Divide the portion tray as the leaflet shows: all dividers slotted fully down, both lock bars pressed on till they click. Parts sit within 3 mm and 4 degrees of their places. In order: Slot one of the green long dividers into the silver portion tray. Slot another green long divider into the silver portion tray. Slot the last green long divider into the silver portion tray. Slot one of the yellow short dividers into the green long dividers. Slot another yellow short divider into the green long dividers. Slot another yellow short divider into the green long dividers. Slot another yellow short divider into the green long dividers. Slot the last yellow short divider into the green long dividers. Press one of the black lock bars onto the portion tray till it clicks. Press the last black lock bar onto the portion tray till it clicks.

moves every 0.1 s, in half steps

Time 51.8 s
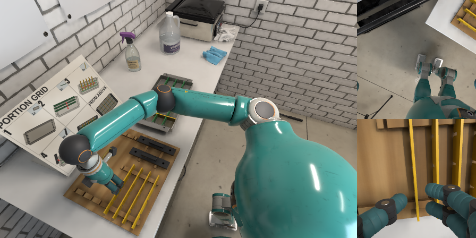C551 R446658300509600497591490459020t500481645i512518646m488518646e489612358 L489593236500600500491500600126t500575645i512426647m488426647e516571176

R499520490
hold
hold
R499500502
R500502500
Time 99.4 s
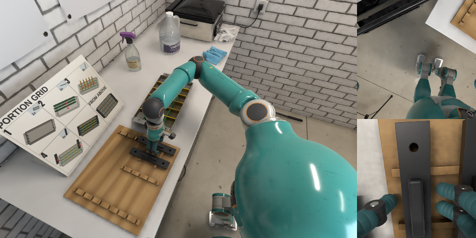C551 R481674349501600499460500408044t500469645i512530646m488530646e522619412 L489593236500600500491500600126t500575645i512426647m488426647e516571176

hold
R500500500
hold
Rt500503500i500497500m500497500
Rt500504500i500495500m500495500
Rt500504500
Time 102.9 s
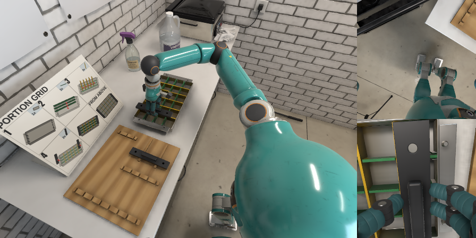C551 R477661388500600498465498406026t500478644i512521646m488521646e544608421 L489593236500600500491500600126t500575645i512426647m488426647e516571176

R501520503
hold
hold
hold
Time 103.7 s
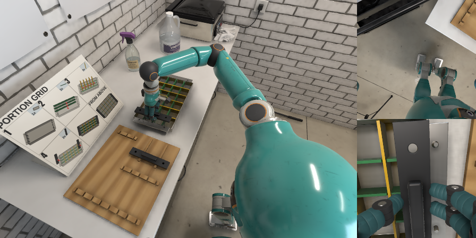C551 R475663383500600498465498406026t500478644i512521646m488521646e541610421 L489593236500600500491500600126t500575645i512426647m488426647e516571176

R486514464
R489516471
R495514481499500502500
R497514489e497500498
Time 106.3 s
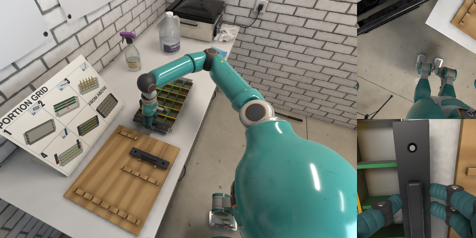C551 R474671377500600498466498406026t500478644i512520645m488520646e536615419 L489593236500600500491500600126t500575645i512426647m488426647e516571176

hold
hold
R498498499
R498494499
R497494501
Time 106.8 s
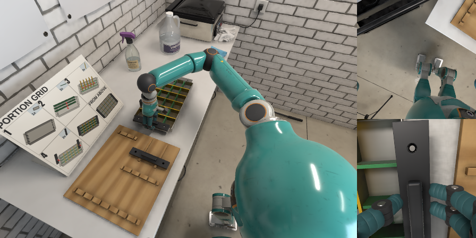C551 R474671377501600498466499406026t500477644i512520646m488520646e536615419 L489593236500600500491500600126t500575645i512426647m488426647e516571176

hold
R500494500
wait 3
Rt500515495i500488497m500488497
R500498500t500500499i500499500m500499500
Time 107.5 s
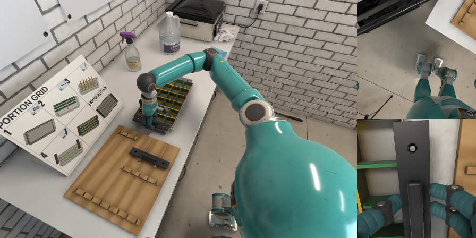C551 R473671377500600498466498406026t500477644i512521646m488521646e536615419 L489593236500600500491500600126t500575645i512426647m488426647e516571176

Rt500499500i500501500m500501500
R501492498t500498500i500502500m500502500
R501476498t500497500i500503500m500503500
R501456494t500495500i500506500m500507500
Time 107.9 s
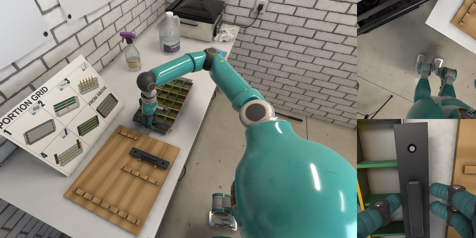C551 R473668377500600498466499406032t500474645i512523646m488523646e536614419 L489593236500600500491500600126t500575645i512426647m488426647e516571176

R501436479500502500500i500506500
R499424458i500505500
R498436420500504500500t500498501
R497458387501504498500m500501500e422496454
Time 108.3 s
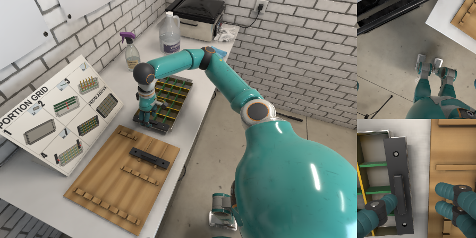C551 R473654367500600498464498407042t500470645i512529646m488529646e529611415 L489593236500600500491500600126t500575645i512426647m488426647e516571176

R498482373501504498500i500501500m500501500
R500502374
R499524395500502500500
R497534422500504500500
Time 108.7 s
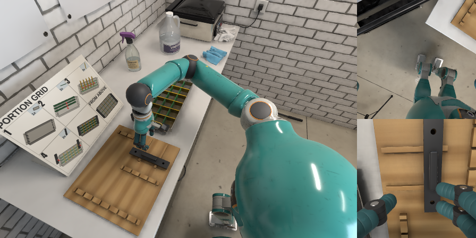C551 R473654341500600499462500408044t500469646i512530646m488530646e512614402 L489593236500600499491501600126t500575645i512426647m488426647e516570176

R500540453
R499538478
R499524495500500500500
hold
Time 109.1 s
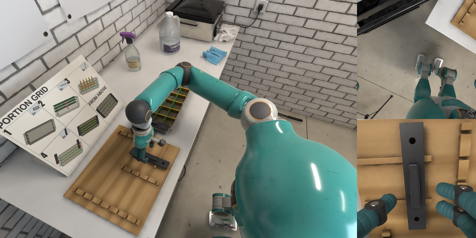C551 R473661334501600500460500408044t500469646i512530646m488530646e508618399 L489593236500600500491500600126t500575645i512426647m488426647e516570176

hold
hold
R501510503
R501524503
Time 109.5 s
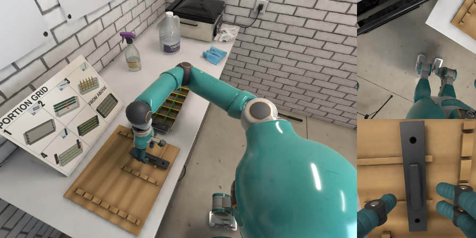C551 R473663335501600500460500408044t500469646i512530646m488530646e508618399 L489593236500600500491500600126t500575645i512426647m488426647e516570176

R500536504
R500542504
R501540503e504512505
R500534500499500502500
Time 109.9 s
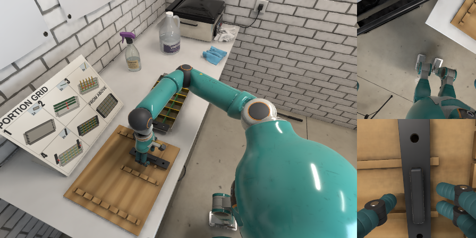C551 R473671335501600500460500408044t500469646i512530646m488530646e509622400 L489593236500600500491500600126t500575645i512426647m488426647e516570176

R500524500
R500516500
R501510498
hold
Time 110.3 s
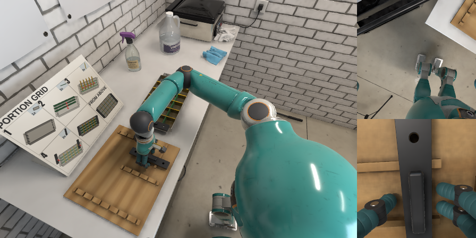C551 R473674335500600499460499408044t500469646i512530646m488530646e510623400 L489593236500600500491500600126t500575645i512426647m488426647e516571176

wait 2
Rt500505500i500495500m500495500
hold
Rt500505500m500495500
Rt500506500i500495500m500495500
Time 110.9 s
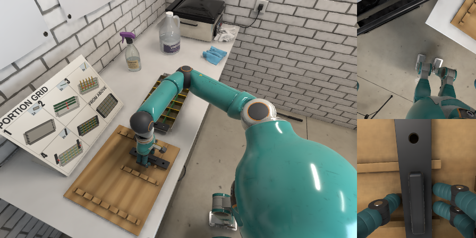C551 R473674335500600499460499408035t500473646i512525646m488525646e510623400 L489593236500600500491500600126t500575645i512426647m488426647e516571176

Rt500505500m500495500
Rt500506500i500495500m500495500
Rt500505498i500497499m500497499
Rt500517493i500488496m500488496
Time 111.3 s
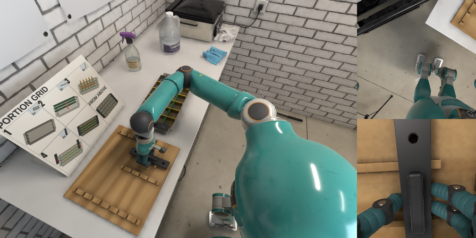C551 R473674335500600499460499408029t500477646i512523647m488523647e510623400 L489593236500600500491500600126t500575645i512426647m488426647e516571176

Rt500527487i500480492m500479492
Rt500529486i500477491m500476491
R500494500t500529486i500476491
R500482500
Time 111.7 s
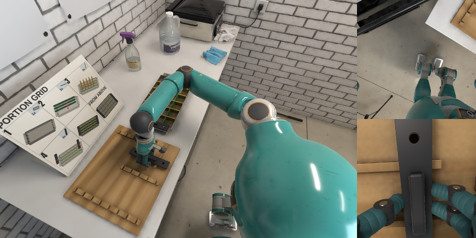C551 R473674335500600499460499408026t500479645i512522646m488522646e510623400 L489593236500600500491500600126t500575645i512426647m488426647e516571176

R499468502
R499454502
R499452502
R500462500
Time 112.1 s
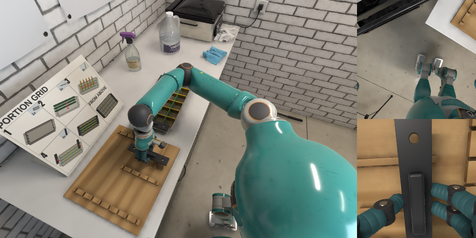C551 R473665336500600499460499408026t500479645i512522646m488522646e509619400 L489593236500600500491500600126t500575645i512426647m488426647e516571176

R500476500
R500490500
hold
hold
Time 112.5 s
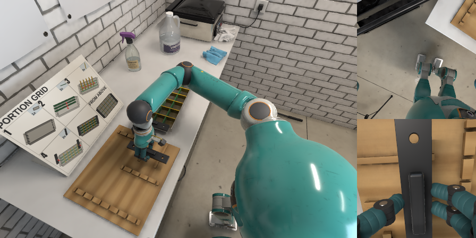C551 R473662335500600499460499408026t500479645i512522646m488522646e509618400 L489593236500600500491500600126t500575645i512426647m488426647e516571176

R504490514
R507478532
R513476556
R517478577
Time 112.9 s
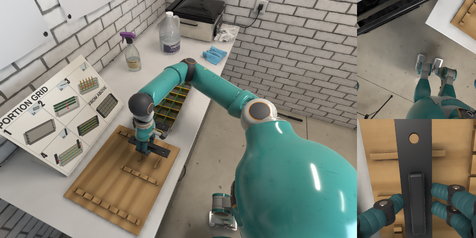C551 R474659342500600499460499408026t500479645i512522646m488522646e514616405 L489593236500600500491500600126t500575645i512426647m488426647e516571176

R525480600
R527484616500498500500e599468561
R529488619
R528488621501498498500
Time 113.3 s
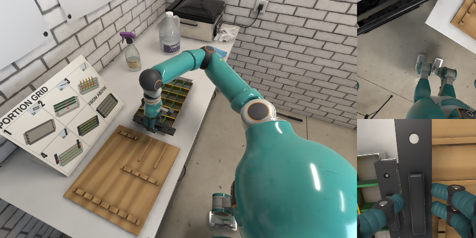C551 R480655366500600499461499408026t500479645i512522646m488522646e534610418 L489593236500600500491500600126t500575645i512426647m488426647e516571176

R528488621500498500500
R528490618500498500500
R529490619500498500500
R528490621500498500500
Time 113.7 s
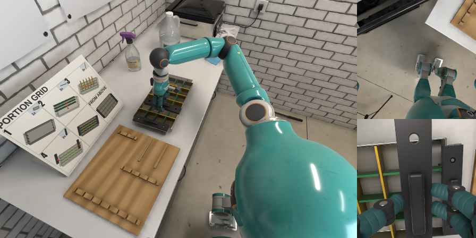C551 R486653393500600498463498407026t500479645i512522646m488522646e555602423 L489593236500600500491500600126t500575645i512426647m488426647e516571176

R528492621500498500500
R527496620t500528487m500476490
R527502620500498500500
R526508622500496500500
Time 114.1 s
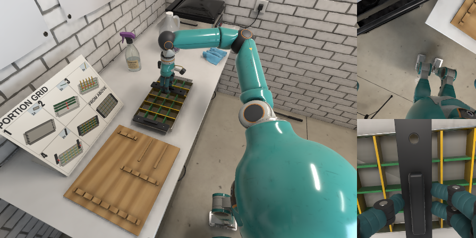C551 R492652420500600497464497407026t500479645i512522646m488522646e567595422 L489593236500600500491500600126t500575645i512426647m488426647e516571176

R527514620
R523518611
R520524596
R516532572502498501500
